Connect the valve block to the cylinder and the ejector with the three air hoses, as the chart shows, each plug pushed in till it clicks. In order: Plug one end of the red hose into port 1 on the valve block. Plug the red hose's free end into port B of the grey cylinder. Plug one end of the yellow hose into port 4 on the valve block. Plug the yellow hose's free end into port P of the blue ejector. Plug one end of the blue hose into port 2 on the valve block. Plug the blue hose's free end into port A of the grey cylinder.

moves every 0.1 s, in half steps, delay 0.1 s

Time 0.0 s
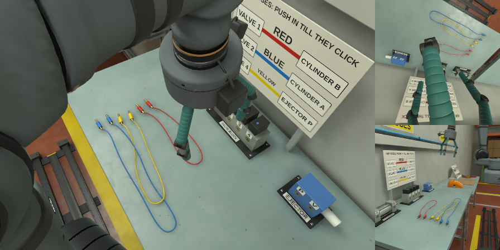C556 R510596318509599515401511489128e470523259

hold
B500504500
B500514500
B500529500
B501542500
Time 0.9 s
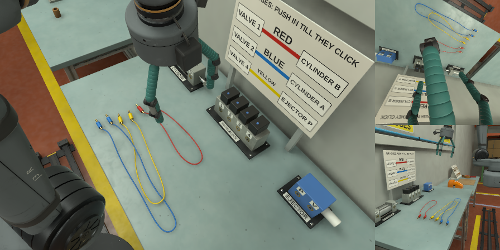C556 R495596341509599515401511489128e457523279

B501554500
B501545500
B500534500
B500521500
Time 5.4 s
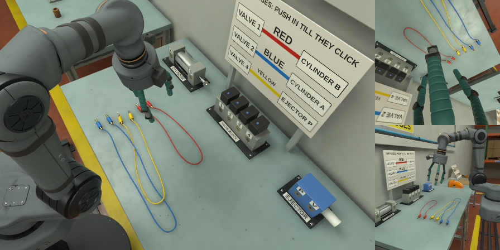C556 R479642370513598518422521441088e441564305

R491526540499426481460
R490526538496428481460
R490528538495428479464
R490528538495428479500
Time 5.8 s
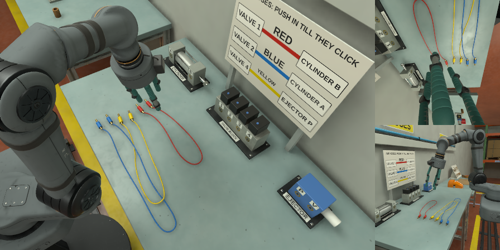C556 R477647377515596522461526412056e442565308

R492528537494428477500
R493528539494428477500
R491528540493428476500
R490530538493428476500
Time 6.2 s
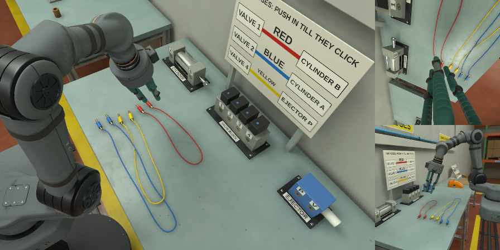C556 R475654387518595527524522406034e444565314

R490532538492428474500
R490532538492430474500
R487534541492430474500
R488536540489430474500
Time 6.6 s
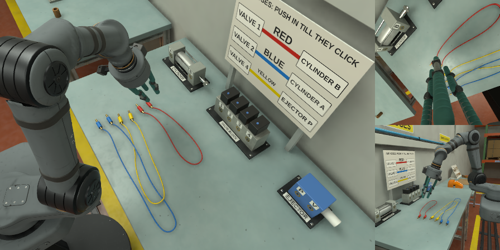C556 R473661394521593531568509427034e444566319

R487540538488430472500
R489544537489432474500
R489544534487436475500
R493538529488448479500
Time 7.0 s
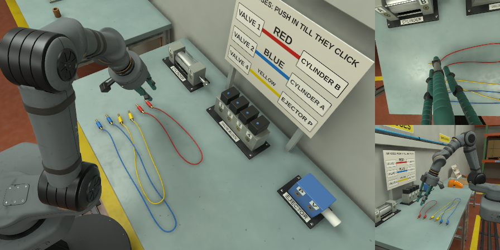C556 R471670403523591534595487471034e444569328

R495528521493464486500
R498516511497478492500
R499506503
hold
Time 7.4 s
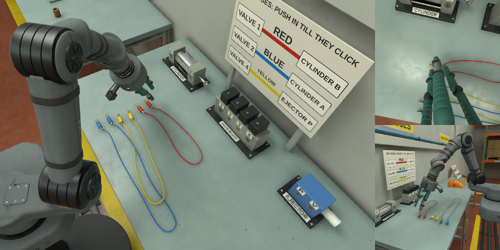C556 R470675407523591535597477496034e444571335

hold
hold
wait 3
R502504499495502503500
R502508499488504508500
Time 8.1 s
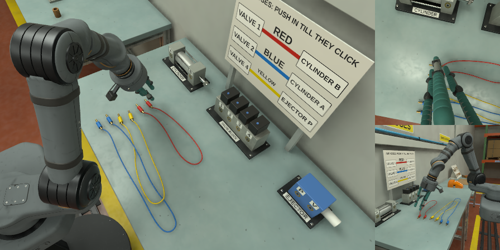C556 R470675406523591534597477495034e445571336

R502516496480508516500
R502522496470510523500
R503530493465512527500
R501536494465512527500
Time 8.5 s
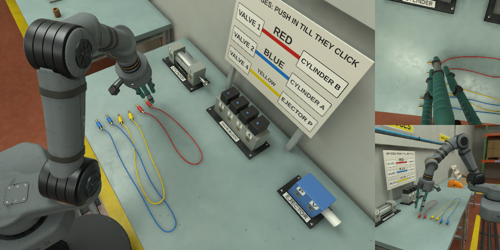C556 R470678405514597520599487492034e448574343

R499542496475508520500
R499546498487504509500
R501540497
R502528499500502500500
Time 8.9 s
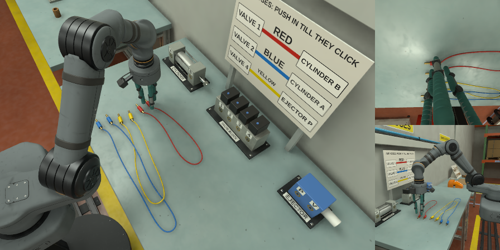C556 R470688405500600500599500487034e454584358

R500514500
R500504500500500500475
hold
R500500500
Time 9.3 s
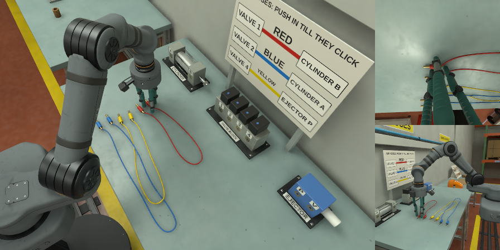C556 R470691405500600500599500487033e454584358

hold
hold
hold
hold
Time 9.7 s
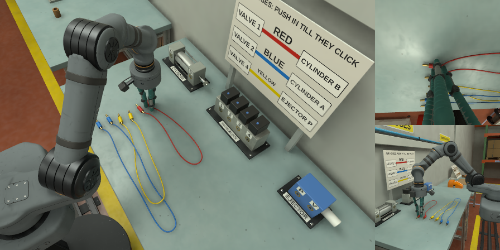C556 R470691405500600500599500487017e454584358

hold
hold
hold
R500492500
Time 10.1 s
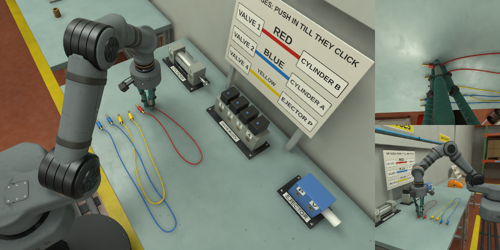C556 R470691405500600500599500487017e454584358

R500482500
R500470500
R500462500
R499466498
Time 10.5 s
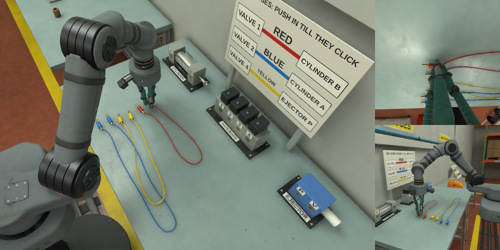C556 R470686405500600500599500487018e453583357

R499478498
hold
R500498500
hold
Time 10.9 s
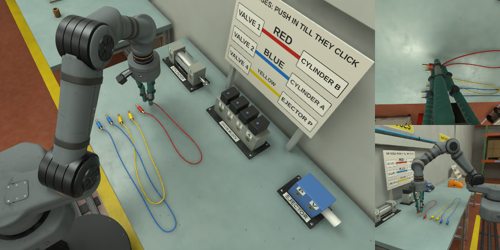C556 R470682405500600500599500487017e453581355

hold
R507492495507508495500
R516484489512518489500
R532474480520532486500
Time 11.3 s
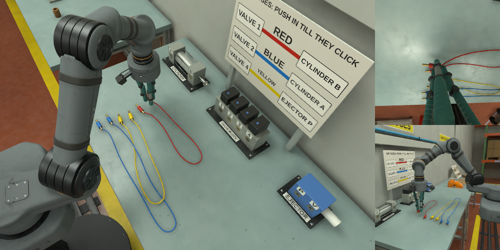C556 R471681404502600503598498483017e452580354

R546466475524544486500
R554466470528552488500
R561470465528558491500e502478426
R568478465524562496500e511488442
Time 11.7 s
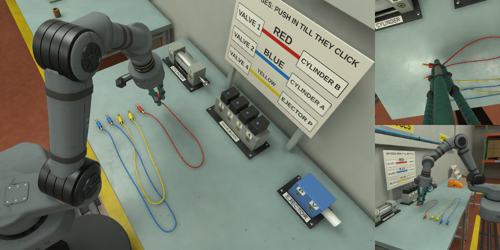C556 R483673397518596520583496445016e451572336

R573486464519564504500
R574496466514564510500
R577504467507564514500
R575512465501564519500
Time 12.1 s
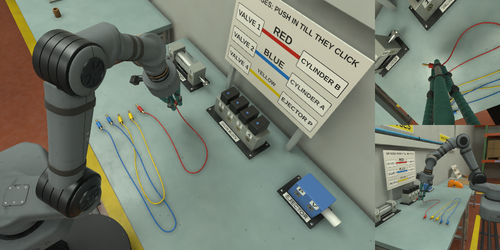C556 R499672390521596520548508413016e457572331

R574520466494560523500
R567526473488552528500
R561530482485542527500
R555528496485534520500
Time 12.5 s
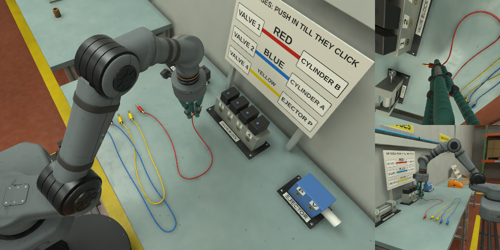C556 R512676384509599508512507401016e467578336

R549522505489526512500
R536512509493516505500
R525508507497508502500
R517506507500504500500
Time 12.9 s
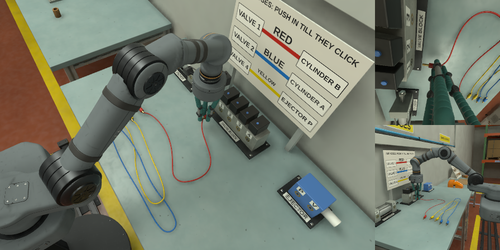C556 R521680385500600500495500400016e479590346

R516506509
hold
R502500503500502500500
hold
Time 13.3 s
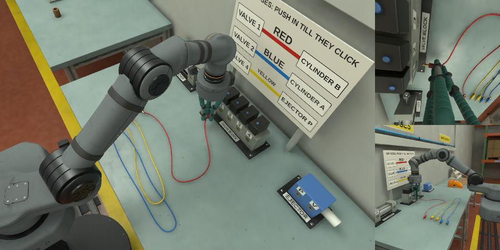C556 R524681386500600500494500400016e481594348

hold
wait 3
R504500502500498500500
R508500504500496500500
R509500506500494500500
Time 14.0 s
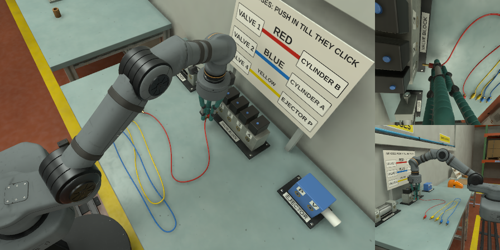C556 R524681386500600500494500400016e482594348

R507500507
R506500508500498500500
R507500507
R512500506
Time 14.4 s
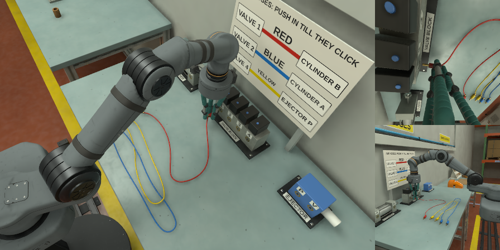C556 R526681388499600500497500400016e483597350

R512500506
R510500508
R507500507
R505500504
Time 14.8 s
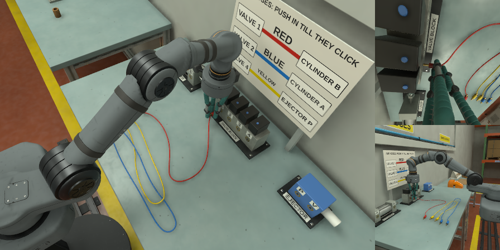C556 R528681389499600500496500400016e484599351

R504500502
hold
hold
R510500508
R518500512
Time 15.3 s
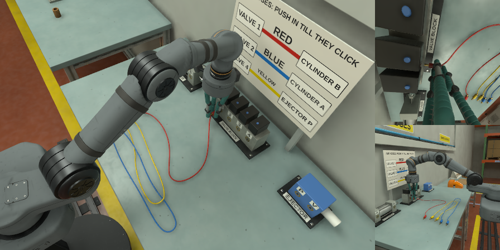C556 R528681390499600500496500400016e485600352

R520500515
R520500515
R520500515
R519502514
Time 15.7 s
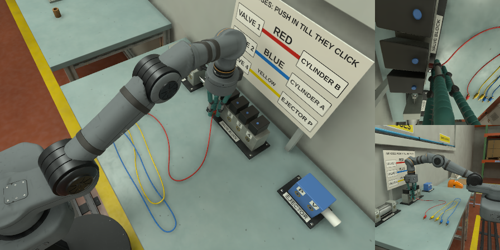C556 R531681391498600499496499400016e487605355

hold
hold
hold
R513502508
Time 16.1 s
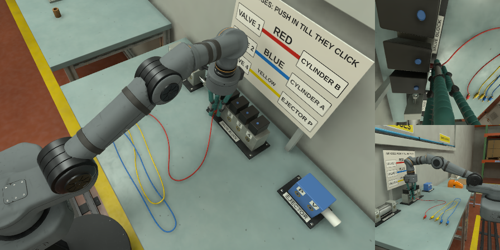C556 R531681391497600499496499400016e487607356

R508502504
R504500502
R500500500
hold
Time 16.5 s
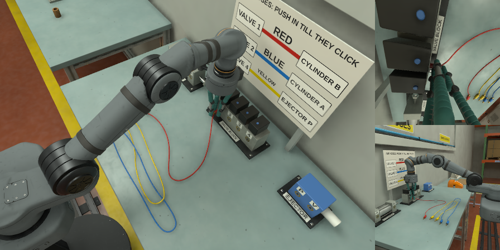C556 R531681391499600500496500400016e486604355

hold
R500500500500500500517
hold
hold
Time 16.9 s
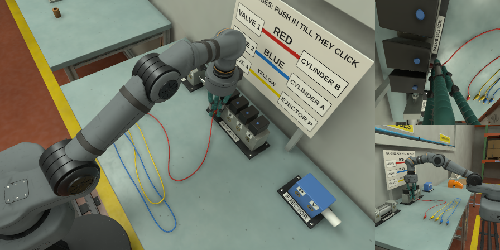C556 R531681391499600500497500400018e486603354

hold
hold
hold
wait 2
R493488497502498499500
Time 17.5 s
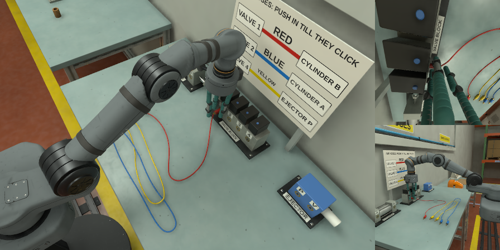C556 R531681391499600500497500400034e486603354

R487474492502498496500
R478466486504494492500
R472466480506490491500
R465470478508484487500
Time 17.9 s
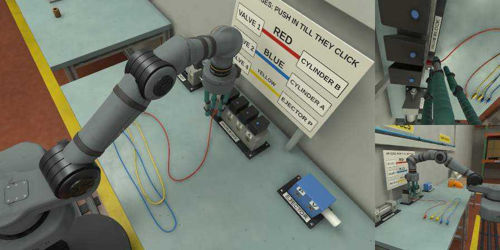C556 R529677390503600502499502400034e482595350

R460476477510480483500
R441480485511468480500
R426484495509456482500
R414488506506446484500e438460448
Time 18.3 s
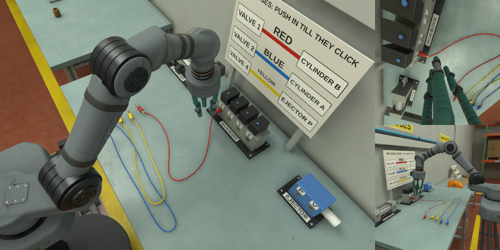C556 R519671386514598511516508402034e470580337

R411492512503442483500e446472457
R412496520500440486500
R409498526500438486500
R408502529497438485500
